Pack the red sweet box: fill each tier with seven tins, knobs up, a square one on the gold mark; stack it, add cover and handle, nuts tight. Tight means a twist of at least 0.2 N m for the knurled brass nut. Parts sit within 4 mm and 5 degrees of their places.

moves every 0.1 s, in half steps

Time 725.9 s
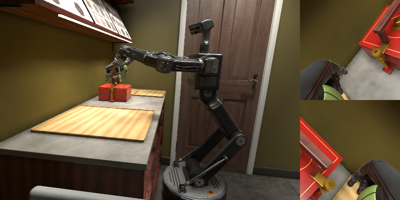C512 R438545663500600500400500491022t515521624i516573625m506543574r490540566l479539559e531499702 L438544567499600499588500452072t515512623i515394624m506456574r490460566l479461560e518511507

R486496460500492500500 B500500483
R489496461500494502500 B500500484
R490498465500494502500 B500500485
R490498469500494500500 B500500487
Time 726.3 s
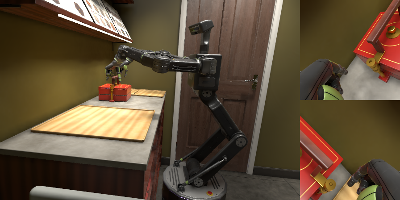C512 R438545663500600500400500490022t515521624i516573625m506543574r490540566l479539559e532498700 L437544574499600499586500448072t515512623i515394624m506456574r490460566l479461560e514511511

R491496473500496500500 B500500488
R493498475500496500500 B500500489
R494498479 B500500491
R495498483500498502500 B500500493
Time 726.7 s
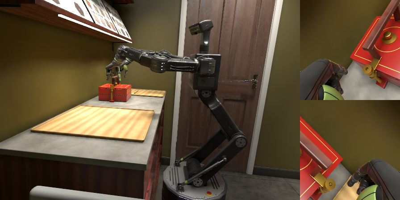C512 R438545663500600500400500491022t515521624i516573625m506543574r490540566l479539559e532498699 L436544579499600499584500446072t515512623i515394624m506456574r490460566l479461560e511511514

R497496486500498502500 B500500494
R500498490500498500500 B500500495
R501498492
hold
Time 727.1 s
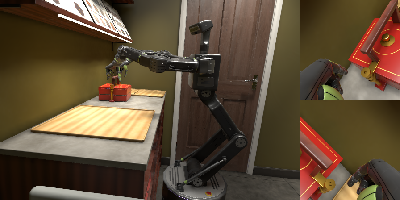C512 R438545663500600500400500491022t515521624i516573625m506543574r490540566l479539559e533499698 L436544581499600499583500445072t515512623i515394624m506456574r490460566l479461560e510511515

hold
hold
L502498502500498500500t500495502i500506502
L501498506500494500500t500488502i500512502
L498500511500490500500i500512501
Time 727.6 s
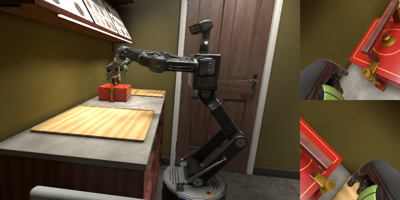C512 R438545663500600500400500491022t515521624i516573625m506543574r490540566l479539559e533499698 L436544582499600500585500447065t515508624i515400625m506456574r490460566l479461560e510511515

L497502515500488500500t500488500i500511500
L497502519500486500500t500493500i500510500
L497502519500482502500i500512500
L495502519500480502500t500497498i500511500
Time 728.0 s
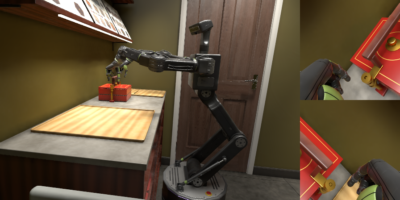C512 R438545663500600500400500491022t515521624i516573625m506543574r490540566l479539559e533499698 L434545585499600500590501456046t515496625i515415626m506456574r490460566l479461560e509510519

L496502521500482500500t500492499i500511499
L495504519500482500500t500490500i500505500
L495504517500482500500t500489500i500505500
L497502515500484500500t500499500i500501500
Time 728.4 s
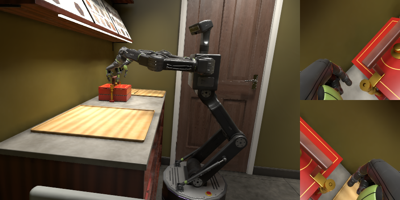C512 R438545663500600500400500491022t515521624i516573625m506543574r490540566l479539559e533499698 L433546589499600500595500467033t515488624i515424625m506456574r490460566l479461560e507510524

L498502513500484500500t500494500i501510499m500500499r500500498l500500499
L498506511498484502500t500497500i500501500m499500500r500500499l501500500
L496506513500484502500t500495500
L496506513500484500500t500496500i500501500m500500501
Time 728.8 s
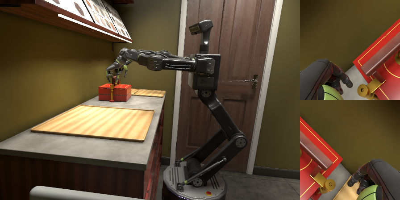C512 R438545663500600500400500491022t515521624i516573625m506543574r490540566l479539559e533499698 L431547593499600499598501481025t515482625i515428625m506456574r490460565l479461559e507510529

L496508513500484500500t500498500i500498500r500500501
L498508511500486500500i500499500
L498508509500488500500
L499508504500492500500
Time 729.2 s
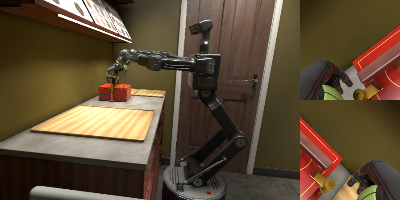C512 R438545663500600500400500491022t515521624i516573625m506543574r490540566l479539559e533499698 L430549595500600499600500491023t515480625i515427625m506456574r490460566l479461560e506510534

L503508504500494500500
L502506500
L502506498500498500500
L502506498500498500500
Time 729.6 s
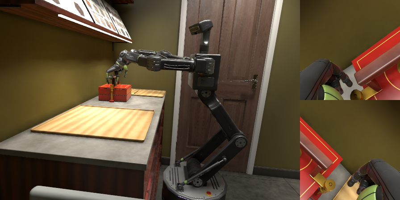C512 R438545663500600500400500491022t515521624i516573625m506543574r490540566l479539559e533499698 L430551596500600499600500494023t515480625i515427625m506456574r490460566l479461560e506511535

L504508499
L504508499
L504506497
L502504498500498502500
